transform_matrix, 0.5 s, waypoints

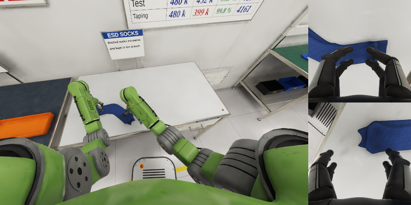R 448 125 854, 0 1 -100, 65 76 1, 126, tips 18 -72 147, 18 71 147, -18 71 147, -18 -71 146. L 500 419 860, 1 6 -100, -13 99 6, 30, tips 18 23 146, 18 -23 147, -18 -23 147, -18 23 146. Base. Camera 105 2 1541, 55 -2 -83, -3 -100 0
right matrix: -0.760 0.650 0.003 0.448 0.650 0.760 0.005 0.125 0.001 0.006 -1.000 0.854; gripper: 0.126; thumb: 0.018 -0.072 0.147; index: 0.018 0.071 0.147; middle: -0.018 0.071 0.147; ring: -0.018 -0.071 0.146
left matrix: -0.991 -0.134 0.013 0.500 -0.133 0.989 0.065 0.419 -0.021 0.063 -0.998 0.860; gripper: 0.030; thumb: 0.018 0.023 0.146; index: 0.018 -0.023 0.147; middle: -0.018 -0.023 0.147; ring: -0.018 0.023 0.146
base: 0.000 0.000 0.000

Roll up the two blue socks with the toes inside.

right matrix: -0.721 0.693 0.002 0.449 0.693 0.721 0.003 0.000 0.000 0.004 -1.000 0.863; thumb: 0.018 -0.071 0.147; index: 0.018 0.072 0.147; middle: -0.018 0.072 0.147; ring: -0.018 -0.071 0.147
left matrix: -0.987 0.155 0.039 0.473 0.160 0.970 0.183 0.321 -0.010 0.187 -0.982 0.877; gripper: 0.031; thumb: 0.018 0.024 0.147; ring: -0.018 0.024 0.147
